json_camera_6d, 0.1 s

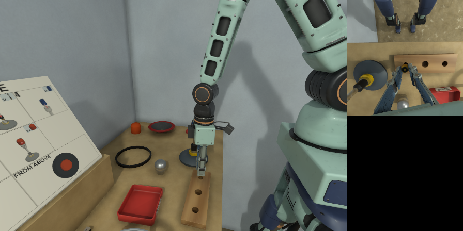R 98 191 606, 0 93 36, -3 36 -93, 23. Base. Camera 455, -1 -94 -35
{"arm": {"position": [0.098, 0.191, 0.606], "rotation": [1.000, 0.010, -0.025, -0.027, 0.357, -0.934], "gripper": 0.023}, "base": [0.000, 0.000, 0.000]}

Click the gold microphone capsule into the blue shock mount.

{"arm": {"position": [0.085, 0.147, 0.605], "rotation": [0.998, 0.051, 0.025, 0.004, 0.377, -0.926], "gripper": 0.013}, "base": [0.000, 0.000, 0.000]}
